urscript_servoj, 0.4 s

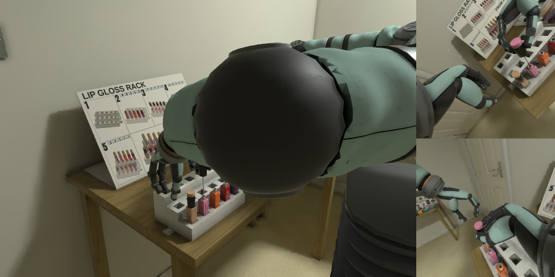R joints 83 40 -94 95 116 5 35, 482 94 156, -33 82 -47, 93 37 1, 13, tips 13 26 104, 18 52 105, 3 51 105. L joints 78 72 -82 114 71 -53 63, 511 197 142, 0 1 -100, -91 42 0, 26, tips 13 -20 105, 18 -59 105, 3 -59 105. Torso joints 248. Base. Camera 224 652 466, 37 -85 -37, -92 -40 0
servoj([1.4446, 0.6961, -1.6490, 1.6511, 2.0279, 0.0900, 0.6125]) # right
rq_move(214) # right
set_thumb([0.013, 0.026, 0.104]) # right
set_index([0.018, 0.052, 0.105]) # right
set_middle([0.003, 0.051, 0.105]) # right
servoj([1.3581, 1.2644, -1.4238, 1.9962, 1.2457, -0.9193, 1.1024]) # left
rq_move(172) # left
set_thumb([0.013, -0.020, 0.105]) # left
set_index([0.018, -0.059, 0.105]) # left
set_middle([0.003, -0.059, 0.105]) # left
set_torso([0.248])
set_base([0.000, 0.000, 0.0000])

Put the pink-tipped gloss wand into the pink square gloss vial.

servoj([1.4437, 0.7032, -1.6606, 1.6623, 2.0125, 0.1199, 0.5878]) # right
rq_move(255) # right
set_thumb([0.014, 0.034, 0.102]) # right
set_index([0.018, 0.047, 0.103]) # right
set_middle([0.003, 0.049, 0.104]) # right
rq_move(171) # left
